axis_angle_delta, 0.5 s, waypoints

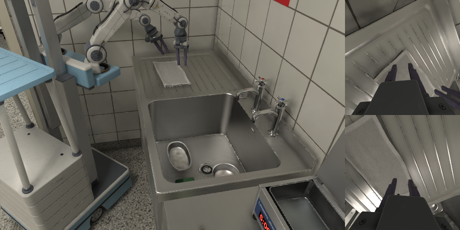R 657 -491 985, -1 -7 -100, 24 -97 7, 32. L 747 -306 982, 31 -41 -86, 17 -87 47, 31. Camera -614 -1267 1690, 67 45 -59, 56 -83 1

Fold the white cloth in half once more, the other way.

right position: 8.7 7.9 0.4; rotation: -0.09 -0.03 -1.00 35.1; gripper: 3.5
left position: -3.0 3.7 0.6; rotation: 0.26 -0.33 -0.91 33.3
